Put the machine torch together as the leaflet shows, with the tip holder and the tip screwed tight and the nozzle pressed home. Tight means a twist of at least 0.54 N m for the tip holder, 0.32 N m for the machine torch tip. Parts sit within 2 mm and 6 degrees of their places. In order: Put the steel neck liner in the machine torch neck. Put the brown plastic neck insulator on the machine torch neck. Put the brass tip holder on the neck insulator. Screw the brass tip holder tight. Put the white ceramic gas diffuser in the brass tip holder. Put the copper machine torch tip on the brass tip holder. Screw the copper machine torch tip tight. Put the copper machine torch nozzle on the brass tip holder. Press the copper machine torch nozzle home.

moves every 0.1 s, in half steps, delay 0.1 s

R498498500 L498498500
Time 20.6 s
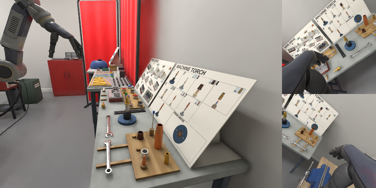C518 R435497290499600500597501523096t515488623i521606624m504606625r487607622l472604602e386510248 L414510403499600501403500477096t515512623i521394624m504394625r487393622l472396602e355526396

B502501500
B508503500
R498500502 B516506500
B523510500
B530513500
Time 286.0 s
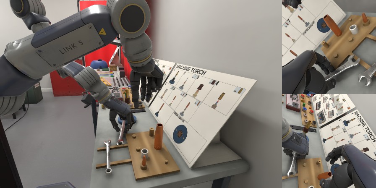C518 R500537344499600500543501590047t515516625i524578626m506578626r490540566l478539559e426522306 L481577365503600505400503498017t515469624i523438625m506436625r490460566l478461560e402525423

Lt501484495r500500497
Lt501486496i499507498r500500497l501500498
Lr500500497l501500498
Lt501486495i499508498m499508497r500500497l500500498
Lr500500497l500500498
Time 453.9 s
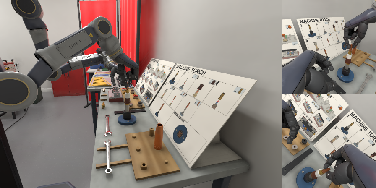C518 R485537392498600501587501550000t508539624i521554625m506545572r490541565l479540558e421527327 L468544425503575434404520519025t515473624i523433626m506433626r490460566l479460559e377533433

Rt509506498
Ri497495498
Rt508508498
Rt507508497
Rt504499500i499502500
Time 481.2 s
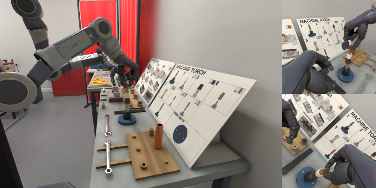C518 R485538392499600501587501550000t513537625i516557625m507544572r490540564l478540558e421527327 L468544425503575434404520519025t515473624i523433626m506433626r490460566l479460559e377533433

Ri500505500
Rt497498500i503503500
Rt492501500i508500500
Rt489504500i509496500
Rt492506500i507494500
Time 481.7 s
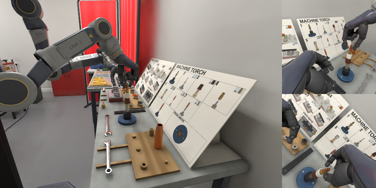C518 R485538392498600501587501550004t510534625i521561625m507544572r490540564l478540558e421527327 L468544425503575434404520519025t515473624i523433626m506433626r490460566l479460559e377533433

Rt498507499i502494499
Rt504508499i497493499
Rt507508499i495492498
Rt508505500i497495499
Rt507505499
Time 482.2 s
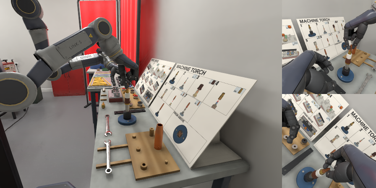C518 R485538392498600501587501550000t507541625i523554625m507544572r490540564l478540558e421527327 L468544425503575434404520519025t515473624i523433626m506433626r490460566l479460559e377533433

Rt507505498i498496498
Rt508505498
Ri497496498
Rt509506498i497495498
Rt509507498i497495498
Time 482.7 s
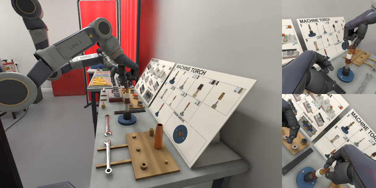C518 R485538392498600501587501550000t508539624i521555625m507544572r490540564l478540558e421527327 L468544425503575434404520519025t515473624i523433626m506433626r490460566l479460559e377533433

Ri498494498
Rt508509498
Rt505500500i499502500
Rt504497500i499504500
Rt503496500i499505500
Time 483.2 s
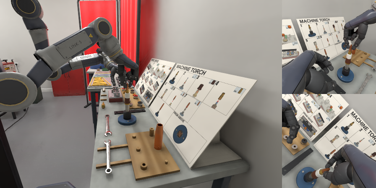C518 R485538392499600501587501550000t513537625i517557626m507544572r490540564l478540558e421527327 L468544425503575434404520519025t515473624i523433626m506433626r490460566l479460559e377533433

Rt499497500i501504500
Rt493499500i505501500
R498500498t490503500i509497500
Rt490506500i509495500
Rt495507499i504494499
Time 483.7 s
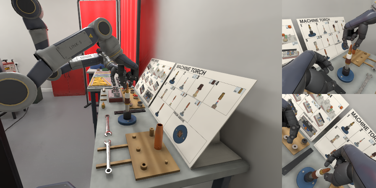C518 R485538392498600501587501550003t508534625i523560626m507544572r490540564l478540558e421527327 L468544425503575434404520519025t515473624i523433626m506433626r490460566l479460559e377533433

Rt502508499i499493499
Rt507508498i496492498
Rt508508499i496492498
Rt507505499i497496499
Rt508504499
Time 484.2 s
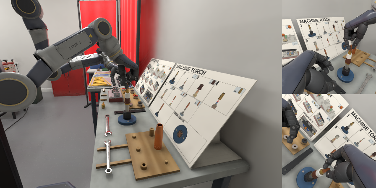C518 R485538392498600501587501550000t507541625i523553625m507544572r490540564l478540558e420527327 L468544425503575434404520519025t515473624i523433626m506433626r490460566l479460559e377533433

Ri498496498
Rt508505498i497496497
Rt509506498
Ri497495498
Rt509508498i498494498
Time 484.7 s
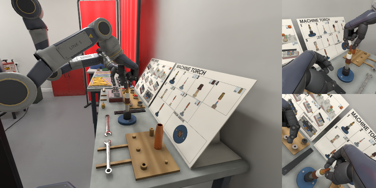C518 R485538392498600501587501550000t509538624i519556625m507544572r490540564l478540558e420527327 L468544425503575434404520519025t515473624i523433626m506433626r490460566l479460559e377533433

hold
hold
Rt506497500i498503500
Rt506495500i498506500
Rt503496500i499505500
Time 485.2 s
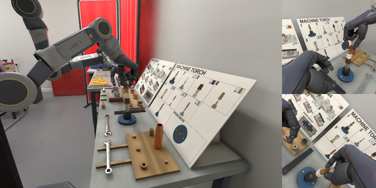C518 R485538392498600501587501550000t511537625i517557625m507544572r490540564l478540558e420527327 L468544425503575434404520519025t515473624i523433626m506433626r490460566l479460559e377533433

Rt496498500i504503500
Rt491501500i508499500
Rt490505500i510496500
Rt493506500i506494500
Rt499507499i501494499
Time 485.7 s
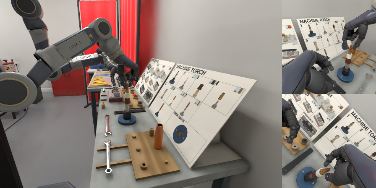C518 R485538392498600501587501550001t506536625i525559625m507544572r490540564l478540558e420527327 L468544425503575434404520519025t515473624i523433626m506433626r490460566l479460559e377533433

Rt506508499i497492499
Rt508509499i496492498
Rt508505500i497495499
hold
Rt507504498i497496498
Rt508505498
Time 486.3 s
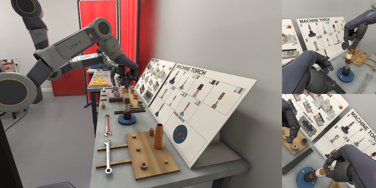C518 R485538392499600501587501550000t507541625i523554625m507544572r490540564l478540558e420527327 L468544425503575434404520519025t515473624i523433626m506433626r490460566l479460559e377533433

Rt509505498i497496498
Rt510506498i497496498
Ri497496498
Rt511507498
hold
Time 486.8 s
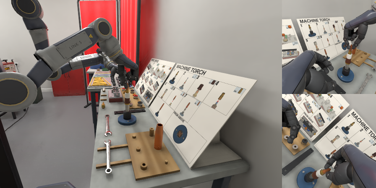C518 R485538392498600501586501550000t507538624i518555625m507544572r490540564l478540558e420527327 L468544425503575434404520519025t515473624i523433626m506433626r490460566l479460559e377533433

Rt506499500i498503500
Rt502495500i498506501
R503500494i498507500
Rt496497500i502504500
Rt492500500i507500500
